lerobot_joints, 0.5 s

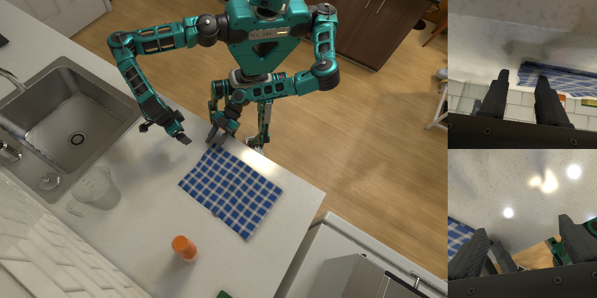R joints 68 87 -67 109 109 -90 -87, 340 -373 70, -12 32 -94, -95 -31 1, 92. L joints 95 -16 -115 92 -147 48 -86, 390 -260 27, 51 -60 -61, 76 65 0, 36. Torso joints 211. Camera 865 -345 933, -44 12 -89, 19 98 4
{"right_j1.pos": 67.6, "right_j2.pos": 87.3, "right_j3.pos": -67.3, "right_j4.pos": 109.0, "right_j5.pos": 109.0, "right_j6.pos": -90.0, "right_j7.pos": -86.6, "right_grip.pos": 98, "left_j1.pos": 95.4, "left_j2.pos": -16.3, "left_j3.pos": -115.4, "left_j4.pos": 91.8, "left_j5.pos": -147.3, "left_j6.pos": 47.9, "left_j7.pos": -85.9, "left_grip.pos": 38, "t1.pos": 210.6}

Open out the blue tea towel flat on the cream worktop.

{"right_j1.pos": 67.4, "right_j2.pos": 87.2, "right_j3.pos": -67.5, "right_j4.pos": 108.9, "right_j5.pos": 108.9, "right_j6.pos": -89.7, "right_j7.pos": -86.8, "right_grip.pos": 98, "left_j1.pos": 94.2, "left_j2.pos": -16.5, "left_j3.pos": -116.1, "left_j4.pos": 91.1, "left_j5.pos": -148.4, "left_j6.pos": 47.4, "left_j7.pos": -85.3, "left_grip.pos": 0, "t1.pos": 212.3}
